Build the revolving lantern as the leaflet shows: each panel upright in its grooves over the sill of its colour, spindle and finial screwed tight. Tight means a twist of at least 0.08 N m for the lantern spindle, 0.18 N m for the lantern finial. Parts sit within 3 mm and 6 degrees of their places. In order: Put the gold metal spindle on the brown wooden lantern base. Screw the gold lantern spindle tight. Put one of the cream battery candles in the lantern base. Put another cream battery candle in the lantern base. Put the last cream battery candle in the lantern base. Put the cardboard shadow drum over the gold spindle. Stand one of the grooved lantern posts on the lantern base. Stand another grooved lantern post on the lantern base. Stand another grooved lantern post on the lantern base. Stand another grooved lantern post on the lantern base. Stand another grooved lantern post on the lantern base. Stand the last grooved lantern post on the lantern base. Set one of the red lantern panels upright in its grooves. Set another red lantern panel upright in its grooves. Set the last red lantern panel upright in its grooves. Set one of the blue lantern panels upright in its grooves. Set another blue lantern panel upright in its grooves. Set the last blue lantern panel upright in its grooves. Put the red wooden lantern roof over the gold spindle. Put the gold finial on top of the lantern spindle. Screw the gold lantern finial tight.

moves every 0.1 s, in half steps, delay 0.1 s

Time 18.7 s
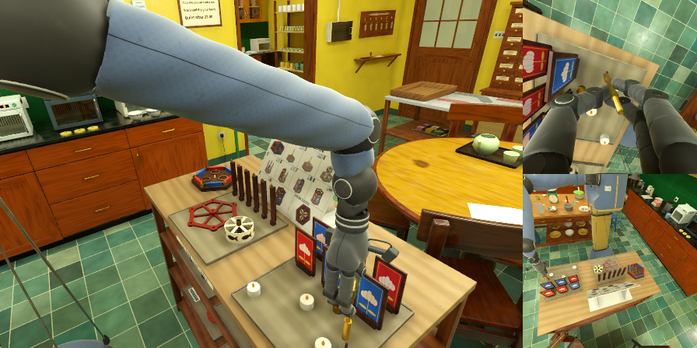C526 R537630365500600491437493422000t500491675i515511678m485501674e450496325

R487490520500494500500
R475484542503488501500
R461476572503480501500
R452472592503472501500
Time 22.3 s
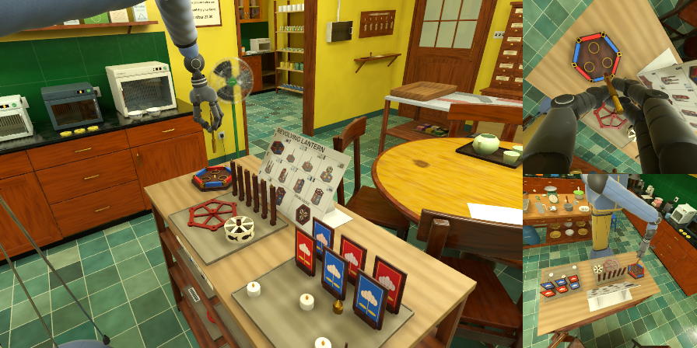C526 R440598562510599507598492482000t500491675i515511678m485501674e443471455

R476606541502486496500
R487602520
R495580503502498499500
R496552498
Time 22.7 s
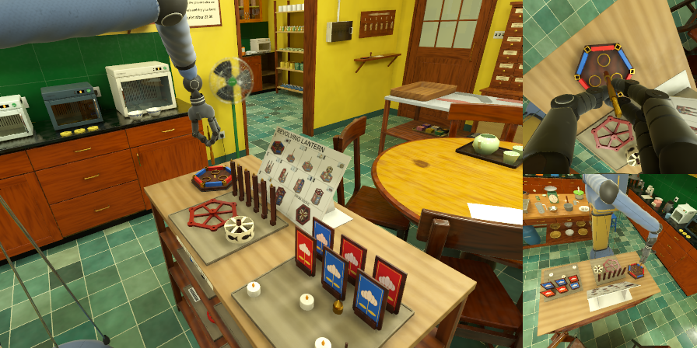C526 R434619573510599509599490493000t500491675i515511678m485501674e437485468

R498524497
hold
hold
hold
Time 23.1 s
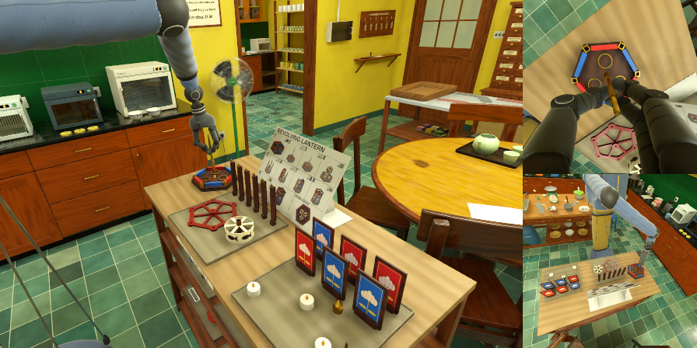C526 R434627573510599509599490493000t500491675i515511678m485501674e437490469

hold
hold
R500500500
hold
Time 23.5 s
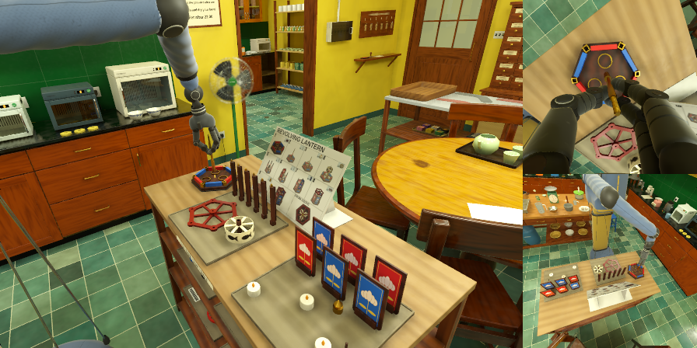C526 R434627573510599509599490493000t500491675i515511678m485501674e437490469

hold
hold
R500494493498500501500
R502494489496500505500
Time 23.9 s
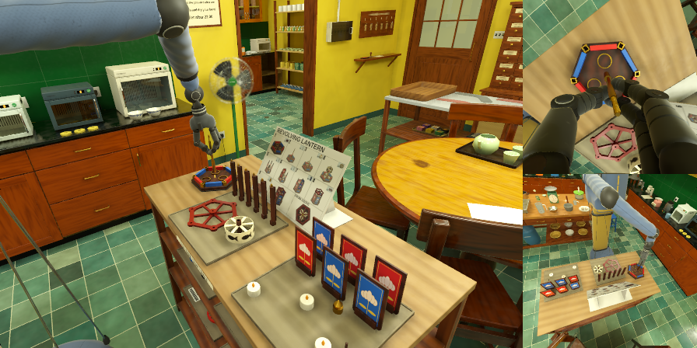C526 R434627573510599509599490493000t500491675i515511678m485501674e437490469

R502494492
hold
hold
hold
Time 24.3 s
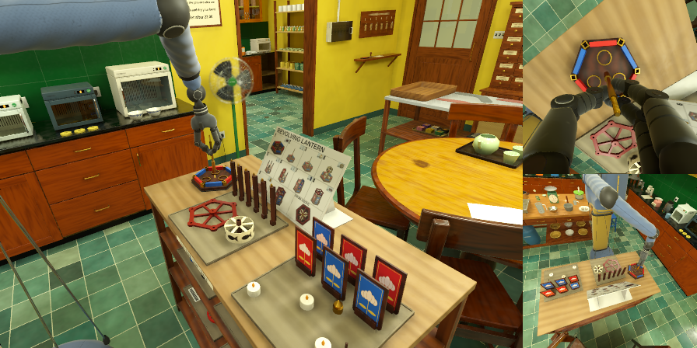C526 R435627571508599508599492493000t500491675i515511678m485501674e438490468

hold
R497496499
hold
hold
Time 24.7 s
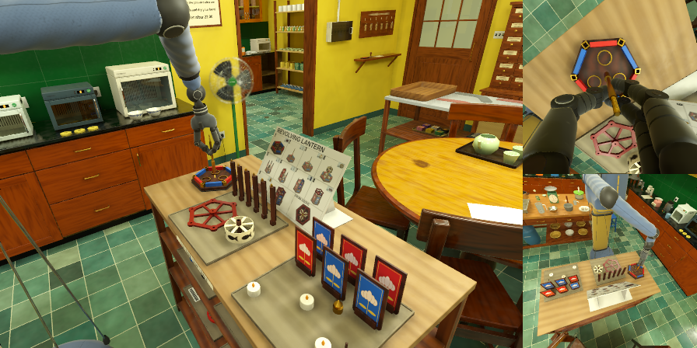C526 R435627571508599508599492493000t500491675i515511678m485501674e438490468

R497498499
R497500499498500501500
R497504499
R497506499
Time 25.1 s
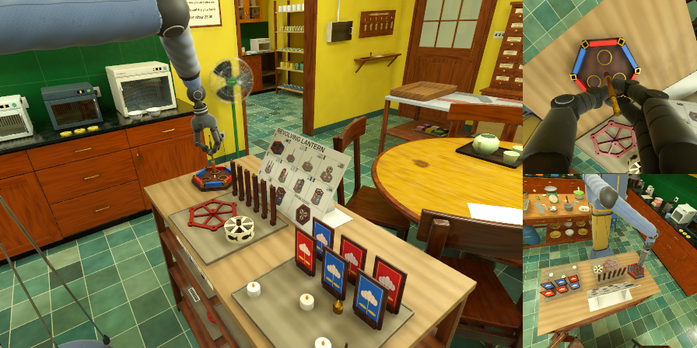C526 R435627571508599507600493493000t500491675i515511678m485501674e438490468

R497508499
R498506501
R498508501
R497508499
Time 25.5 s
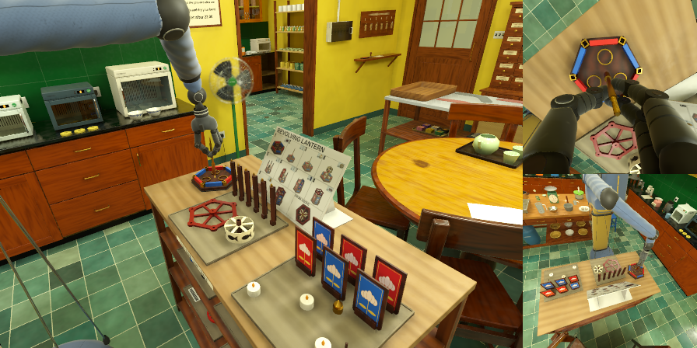C526 R435630571507599507600493493000t500491675i515511678m485501674e437492469

R496508500
R496506500
hold
R497498499
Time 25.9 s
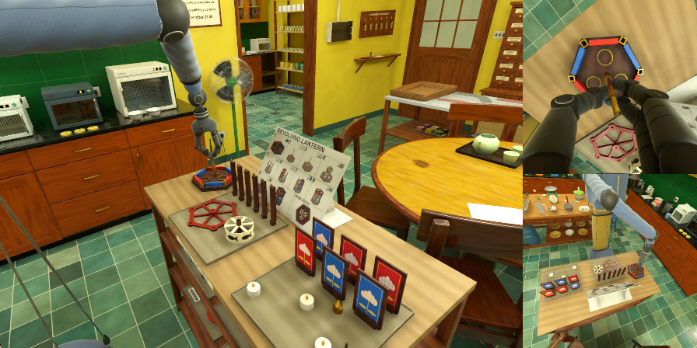C526 R435632571508599507600493493000t500491675i515511678m485501674e437493469

hold
hold
R496496500500512500500
R494496502500526500500
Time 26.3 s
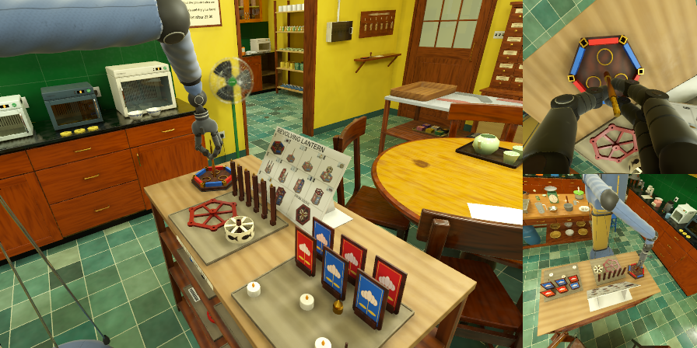C526 R435632571508599507599493493000t500491675i515511678m485501674e437494469

R492496503502542499500
R490496504501560497500
R489496505501580497500t500515493i500478489
R488496507502594499500
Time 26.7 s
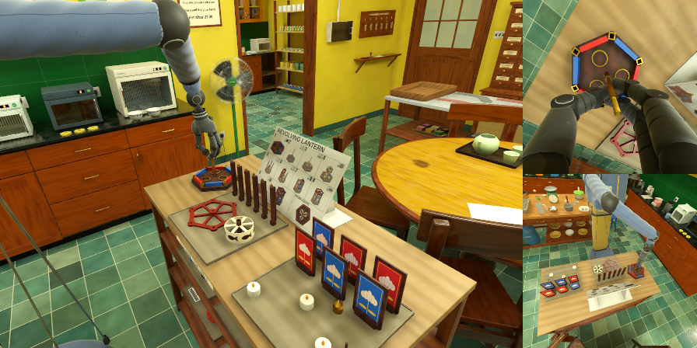C526 R434632571509599504593493464000t500491675i515511678m485501674e436497470

R489496509502602499500
R491496508499604498500
R492496510499604498500
R493496511501602497500
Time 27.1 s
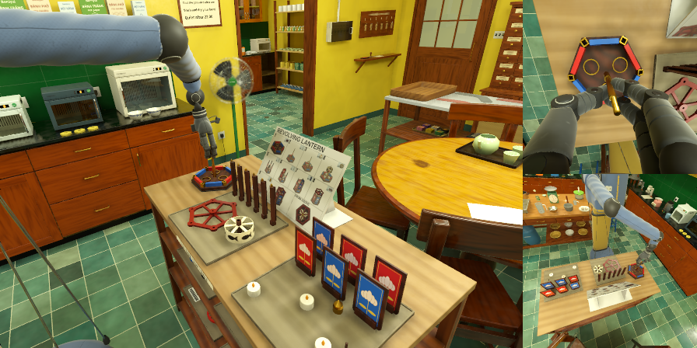C526 R433632572509599496537493408000t500491675i515510678m485501674e433506475

R496496509501600497500
R498496508501598497500e471524533
R501496509499598498500e468510535
R501496509501596497500e474518526
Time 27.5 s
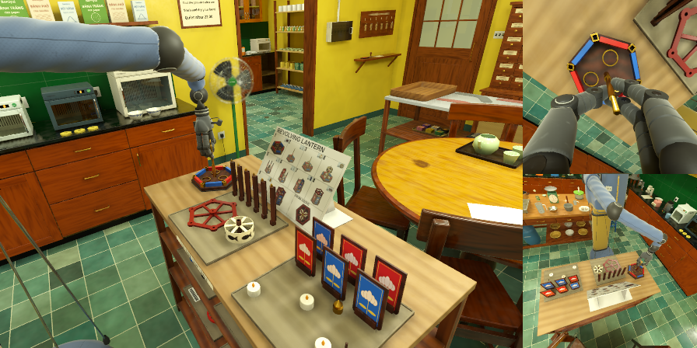C526 R433632575505599490465493407000t500491675i515510678m485501674e428513479

R504496507501598497500e479530516
R505496504501600497500e484532512
R507496503501602497500
R507498500501602497500
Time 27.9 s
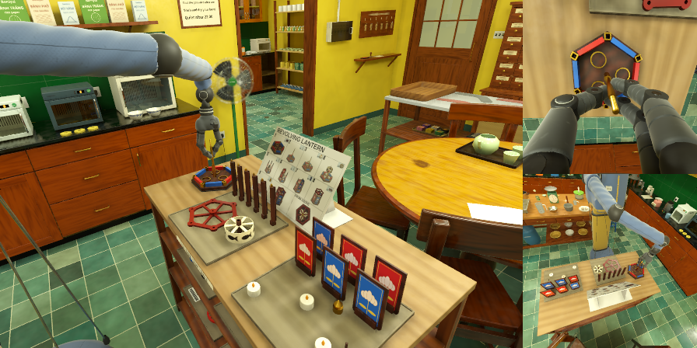C526 R434632576498599489416493446000t500490676i515510678m485501674e425517481

R506498498502602499500
R507498496502602499500
R506498494500600500500
R505498492500600500500
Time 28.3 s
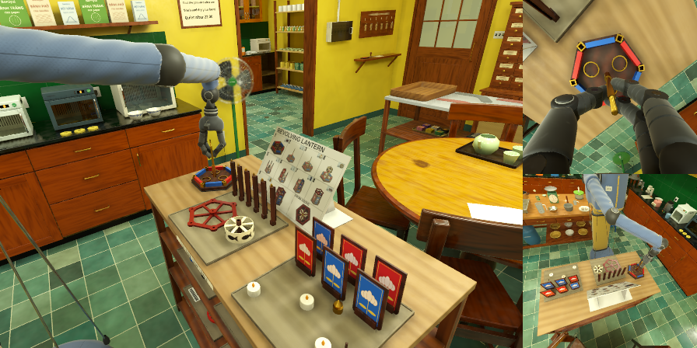C526 R436632577492599494402493519000t500490676i515510678m485501674e428523477

R504498491501598497500
R501498490501596497500
R500498488502596499500e520530464
R497498488502594499500e517530463
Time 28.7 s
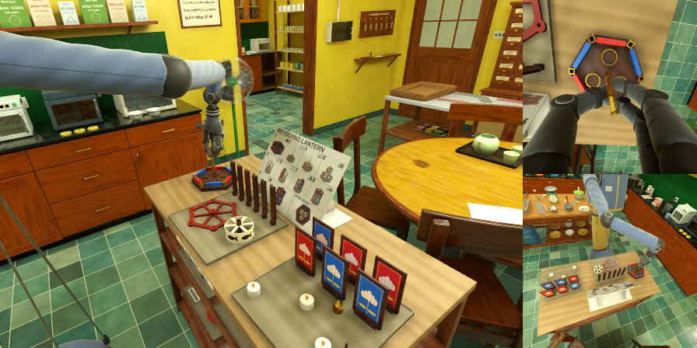C526 R438632576490600501447494584000t500491676i515510678m485501674e433530469

R497498488502594499500e515530467
R494498487500592500500
R493498488502592499500
R491500489502590499500
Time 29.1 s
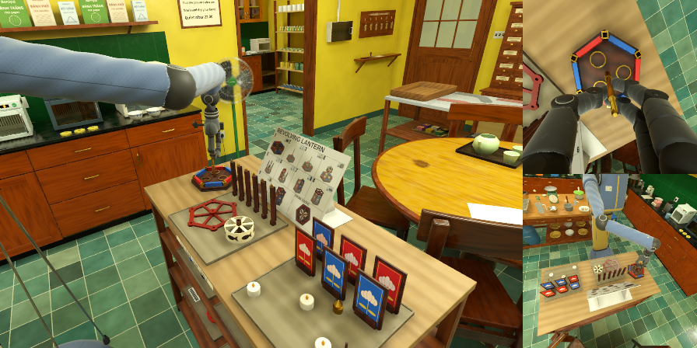C526 R439632574493600507505493600000t500491675i515510678m485501674e437535461

R489498490502588499500
R489498493500580500500e505498492
R490500495500570500500t500512495i500482491m500494497e511466502
R491500496499552498500t500504498i500493497m500498499e510456505
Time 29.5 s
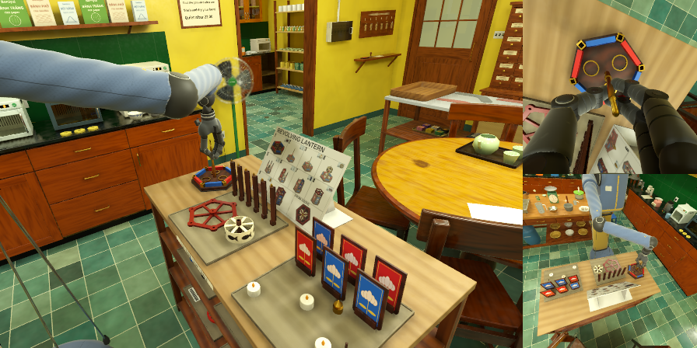C526 R438632572499599510569493572000t500491675i515511678m485501674e438540456

R492498498500534500500t500499500i500501500m500501500e506468506
R493500500500518500500t500498500i500502500m500502500
Rt500497500i500502500m500503500
Rt500496500i500503500m500504500
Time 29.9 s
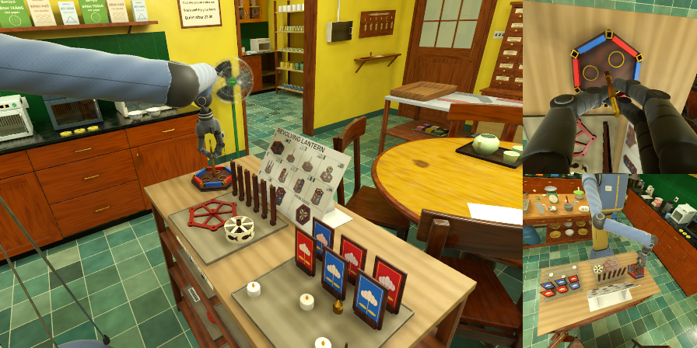C526 R437632571502599510583493555000t500490676i515513678m485502675e440533456

R497496499t500491501i500506500m500511502
R497496499t500490501m500512503
Rt500494501i500503500m500511503
R497496499500498500500t500498500e499496503
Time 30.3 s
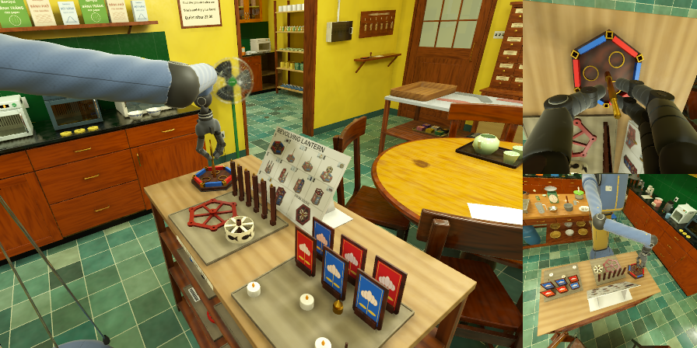C526 R437632571502600510583493555013t500480676i515519678m485513677e440533456

R498496501500488500500t500501500m500504501e501482509
R499496503499474498500
R500496504497456499500
R500498504496438500500e492476524
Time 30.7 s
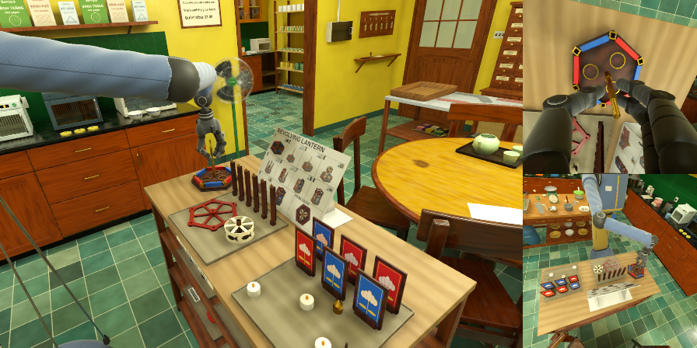C526 R437632572501600509575493566016t500480676i515519678m485518678e441530457

R502496506496422500500
R501494509494410499500
R499494510494404499500
R496494509493404497500e475462547
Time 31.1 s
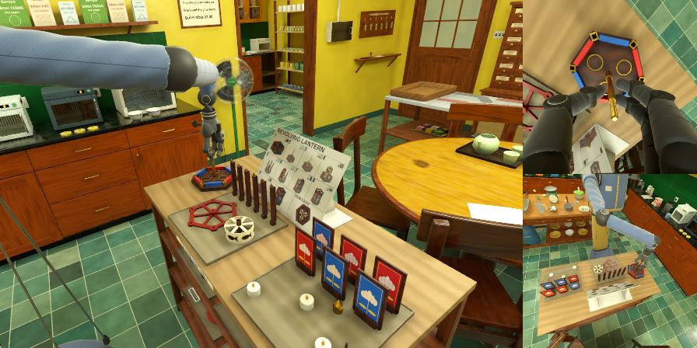C526 R438632573497600505524495597016t500480676i515519678m485518678e439524462

R494496509495402496500
R495494508497400495500
R494494506497398495500
R494494506498398494500e483462530
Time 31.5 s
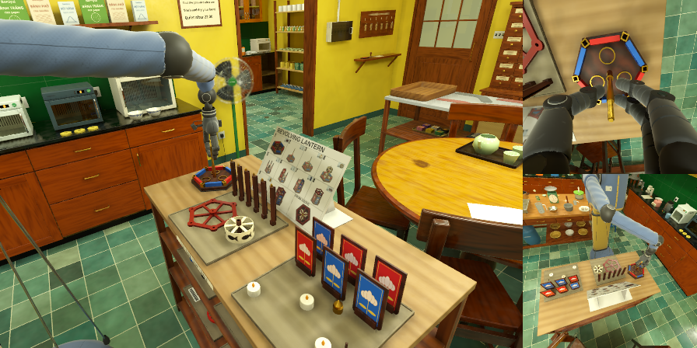C526 R437632575497600501462498592016t500480676i515519678m485518678e436516469

R493496507500400496500
R490496506499400498500
R490496504498398501500
R489496502498398501500
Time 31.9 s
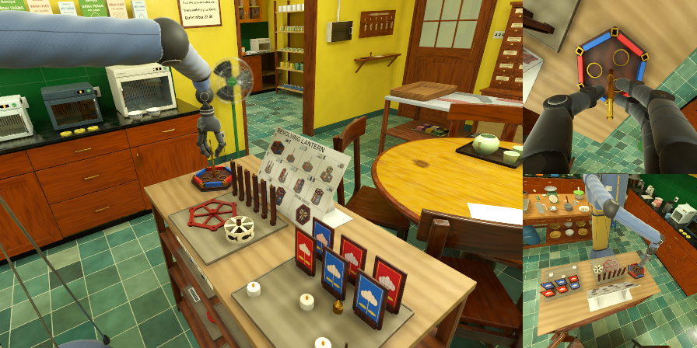C526 R437632576500600500409500541016t500480676i515519678m485518678e433508474

R489496502500400500500e488466519
R488498500500398500500e487462520
R490496499500398500500e486460519
R492496498498400501500
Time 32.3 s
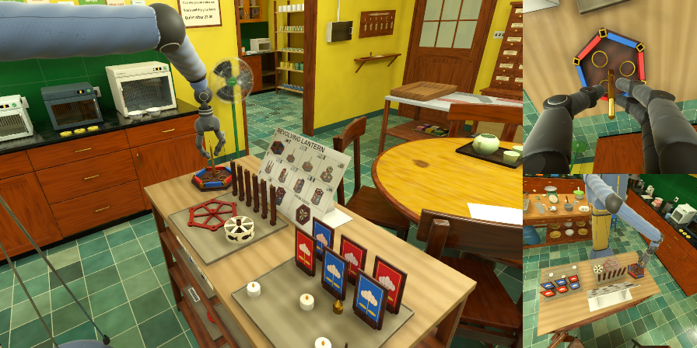C526 R435632576500600500406500467016t500480676i515519678m485518678e432499476

R491496496498398501500
R492496495500398500500
R494496494500400500500
R496496493500400500500e476460522
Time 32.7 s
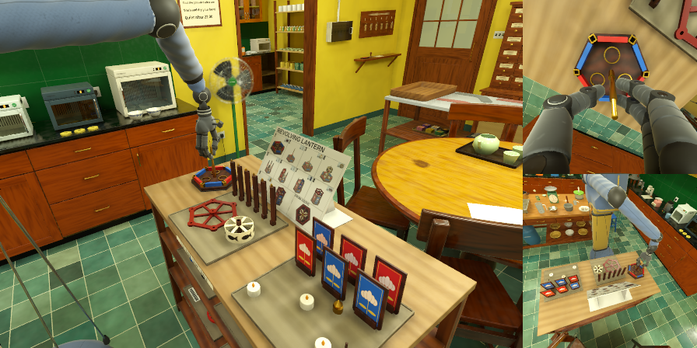C526 R434632575500600500462500407016t500480676i515519678m485518678e429490479

R496498493498398501500
R496496493498398501500
R498494494500400500500
R498496494500402500500t500503500i500496500m500497500
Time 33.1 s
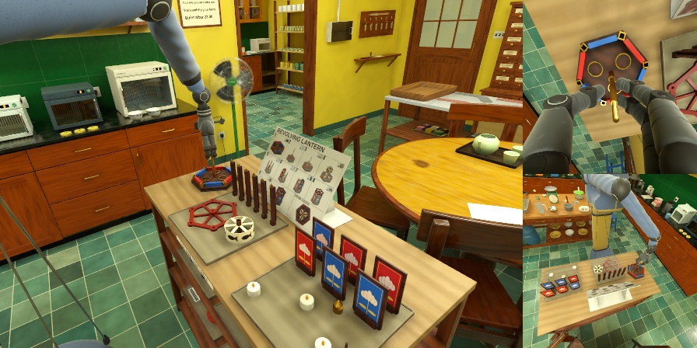C526 R433632574500600500527500404016t500480676i515519678m485518678e424480483

R501496494500412500500t500505500i500494500m500495500e489490509
R501498494500428500500e501508502
R500500496500448500500t500505500i500494500m500495500
R498498497500466500500t500505500i500494500m500495500
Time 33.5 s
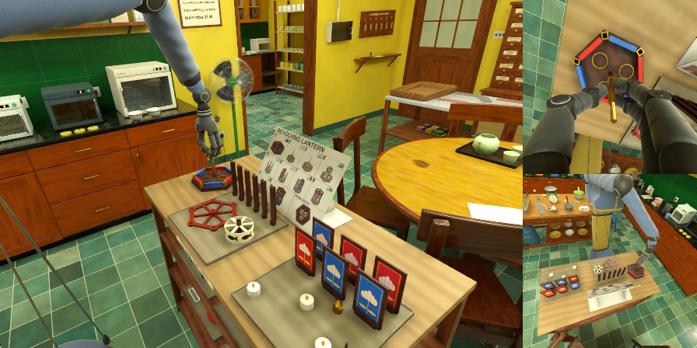C526 R434632572500600500582500443006t500485676i515514678m485514678e422475484

R497496499499492498500t500505500i500497500m500495500
R494496502500516500500t500500499i500500499m500495500
R493498504500540500500t500506497i500493497m500496498
R495498503500558500500t500513494i500485494m500492496
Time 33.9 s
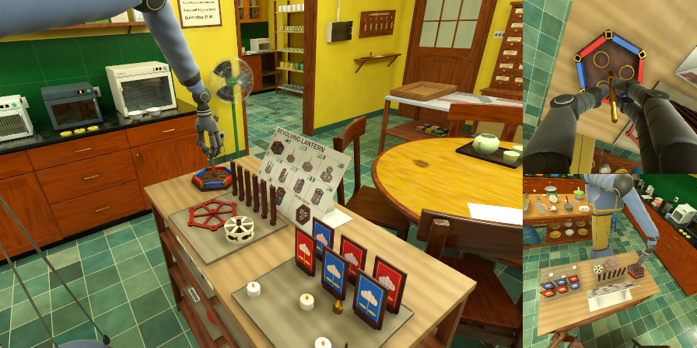C526 R434632572500600500585500447001t500488677i515513679m485509678e421475485

R493498504500576500500t500518492i500481492m500489494
R493498504502592499500t500517491i500480491m500489494
R493498504502600499500t500516492m500492496
R494498506500600500500
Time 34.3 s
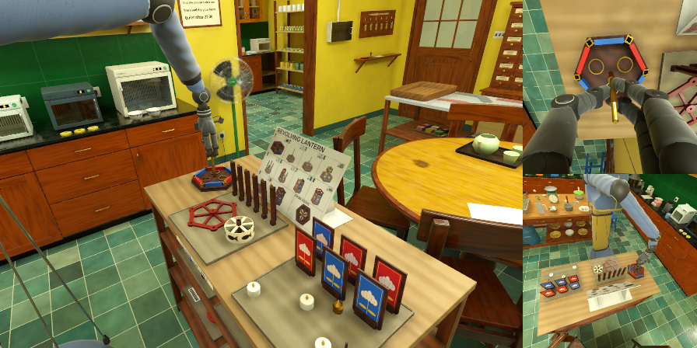C526 R434632574500600500545500411000t500491675i515511679m485503675e426482482

R494498506500600500500
R494498506502600499500
R494498506502602499500
R497498507500602500500
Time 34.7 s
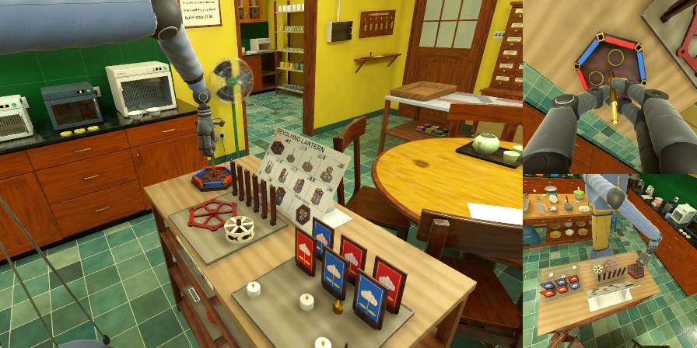C526 R434632575501600500465500406000t500491675i515511678m485503675e430492478

R499498506501600502500
R499498506502600499500e502548496
R500498504502602499500
R500498504502600499500
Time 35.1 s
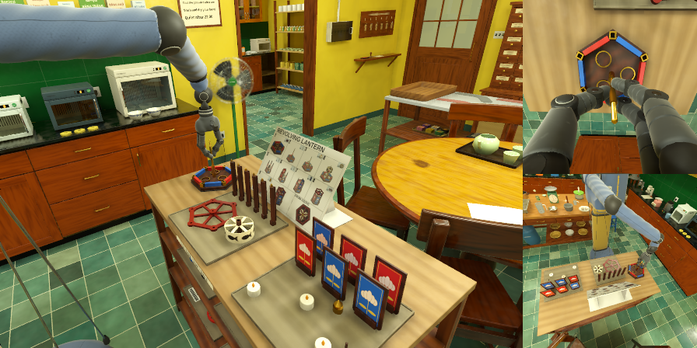C526 R435632575500600500415500447000t500491675i515511678m485502675e432501476

R502498503502600499500
R501498502502602499500e500538496
R503498501502602499500
R503498501501600497500
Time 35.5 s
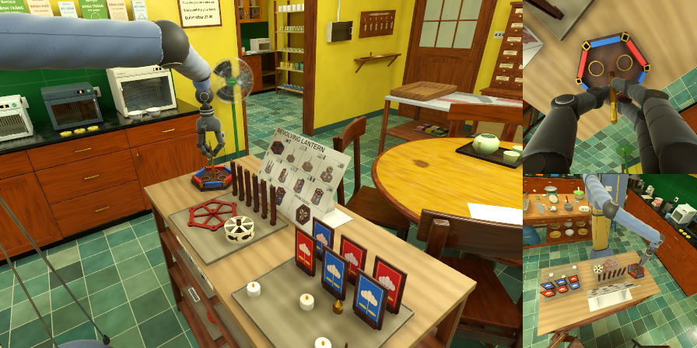C526 R436632575500600500404500527000t500491675i515511678m485502674e434509473

R503498498501600497500
R503498498502602499500
R502498496503602498500
R501498494501602497500e497532492
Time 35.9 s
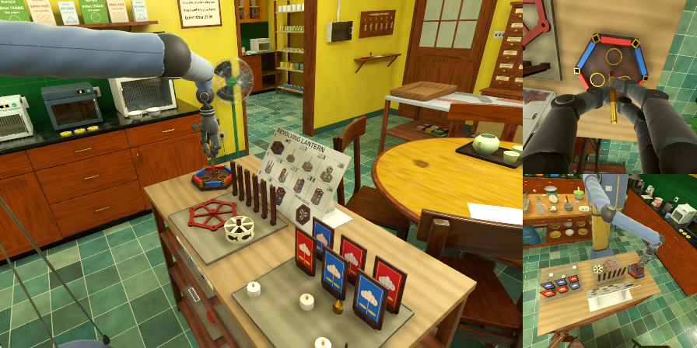C526 R437632575500600500440500580000t500491675i515511678m485502674e435517471

R501498494501602497500
R501498494501600497500
R500498493501600497500
R500498493501600497500e497524495
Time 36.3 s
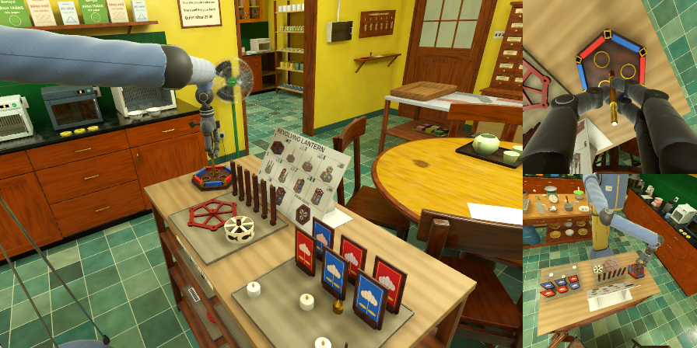C526 R437632573500600500518500598000t500491675i515511678m485502674e435524468

R497498492501600497500
R497498492501598497500
R496498493500586500500e498500504
R496498493500572500500t500512494i500483492m500494497e502468511
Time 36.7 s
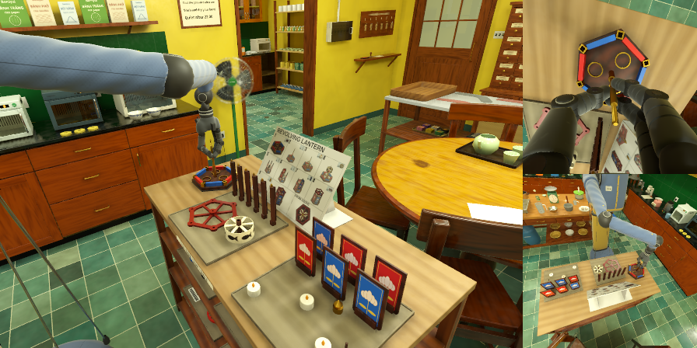C526 R436632573500600500579500562000t500492675i515511678m485502674e435529466

R497498495499554498500t500505498i500493497m500498499e500462512
R497498495499538498500t500499500i500501500m500501500e499468510
R497498495500520500500t500498500i500502500m500502500
R500498496500508500500t500497500i500502500m500503500
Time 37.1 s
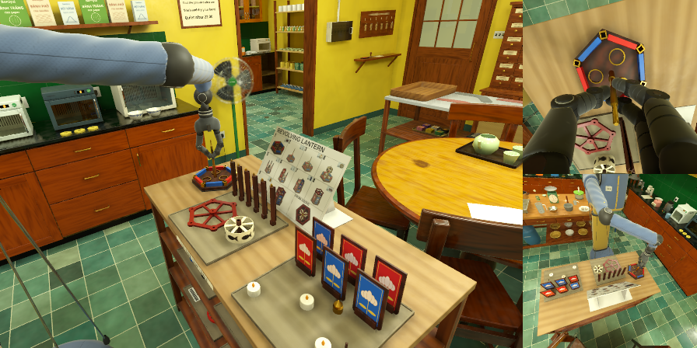C526 R435632572500600500595500532000t500491675i515512679m485503675e436522467

Rt500496500i500503500m500504500
R498498497t500493501i500505500m500510502
Rt500493501i500505499m500511502
Ri500504499m500509503
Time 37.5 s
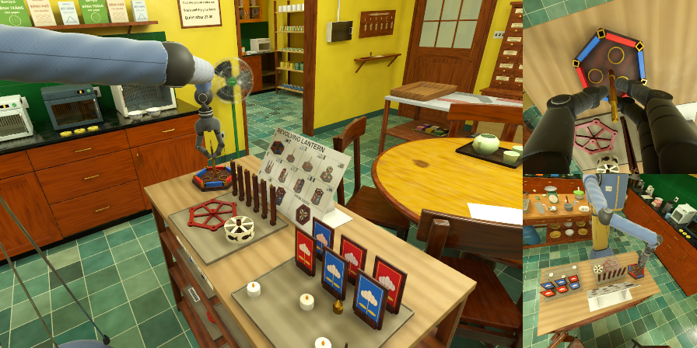C526 R436632572500600500596500528003t500486675i515517679m485508675e437522466

R496498500499498498500t500497501i500501500m500506502
R498498501500488500500
R498496501500476500500i500499500e496480512
R501496502500458500500t500499500
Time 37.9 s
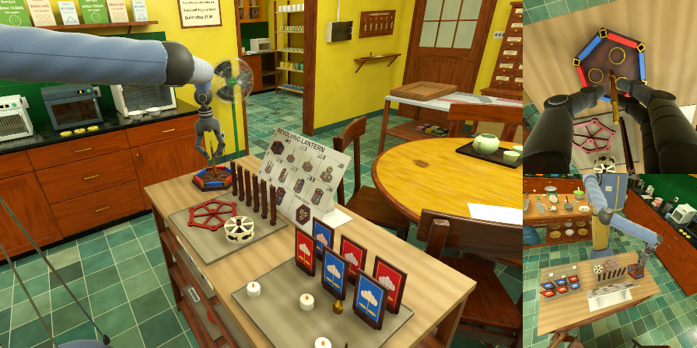C526 R436632572500600500594500534015t500481677i515520678m485517678e437521467

R501496502500440500500m500501500
R503498501498422501500e492476514
R505496504498408501500
R504496507498402501500
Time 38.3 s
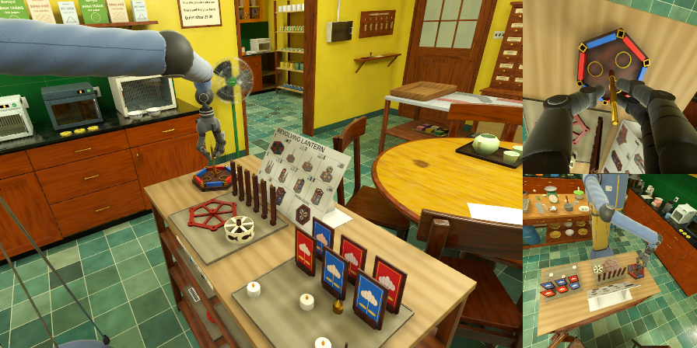C526 R437632572500600500567500574016t500480677i515519678m485518678e437515468

R504498507498400501500e486470523
R502498506498398501500e484464524
R500496507500400500500
R498496508500400500500
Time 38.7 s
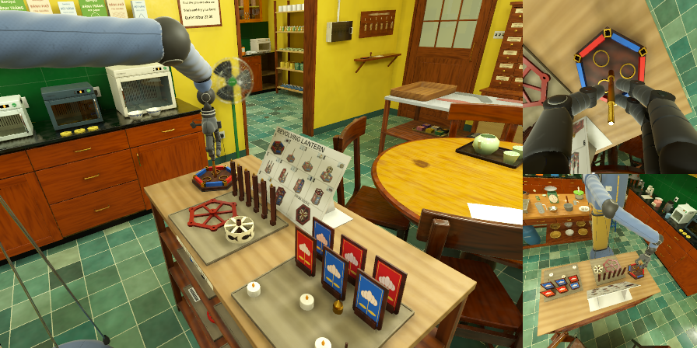C526 R438632573500600499498501600016t500480677i515519678m485518678e435508472

R498496508498400501500
R495498508498400501500e477466531
R493496507500400500500
R492496505500398500500
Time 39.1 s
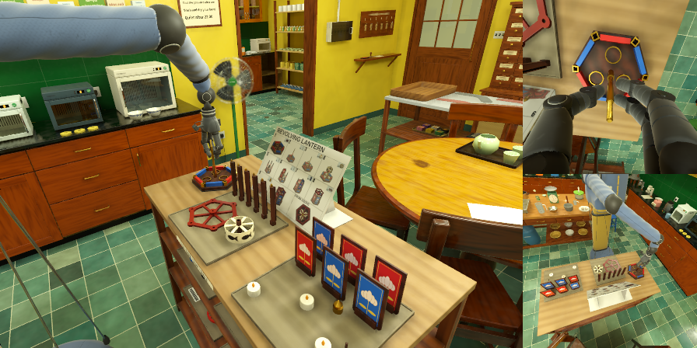C526 R438632575500600499431501573016t500480677i515519678m485518678e432500476

R490496504498400501500
R490496504498400501500e475464528
R490496504500400500500e474462526
R491496501500400500500e472468527
